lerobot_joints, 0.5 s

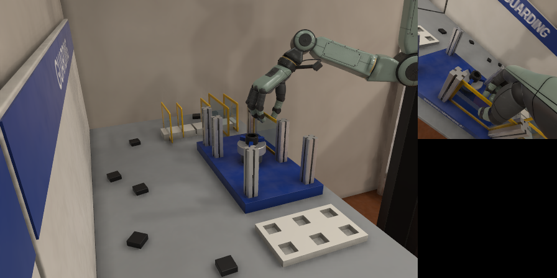R joints 25 -10 120 21 -76 -34, 483 -88 150, 5 -1 -100, 98 17 5, 26, tips 20 33 149, 27 79 150, 5 79 150, -16 80 146. Torso joints 835. Base. Camera 900 873 532, -20 -89 -41, -97 23 -4
{"j1.pos": 24.8, "j2.pos": -9.8, "j3.pos": 120.0, "j4.pos": 21.3, "j5.pos": -76.5, "j6.pos": -33.6, "grip.pos": 23, "thumb_x.pos": 19.9, "thumb_y.pos": 33.2, "thumb_z.pos": 149.0, "index_x.pos": 27.0, "index_y.pos": 78.6, "index_z.pos": 150.2, "middle_x.pos": 4.6, "middle_y.pos": 79.1, "middle_z.pos": 149.6, "ring_x.pos": -16.2, "ring_y.pos": 79.7, "ring_z.pos": 145.5, "t1.pos": 834.7, "forward.pos": 0.0, "left.pos": 0.0, "turn_left.pos": 0.0}

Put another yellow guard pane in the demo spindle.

{"j1.pos": 24.9, "j2.pos": -7.8, "j3.pos": 124.7, "j4.pos": 20.8, "j5.pos": -83.2, "j6.pos": -31.1, "grip.pos": 23, "thumb_x.pos": 20.0, "thumb_y.pos": 33.1, "thumb_z.pos": 149.0, "index_x.pos": 27.5, "index_y.pos": 78.3, "index_z.pos": 149.8, "middle_x.pos": 4.7, "middle_y.pos": 79.2, "middle_z.pos": 149.6, "ring_x.pos": -16.1, "ring_y.pos": 79.9, "ring_z.pos": 145.6, "t1.pos": 834.7, "forward.pos": -0.2, "left.pos": 0.0, "turn_left.pos": 0.0}
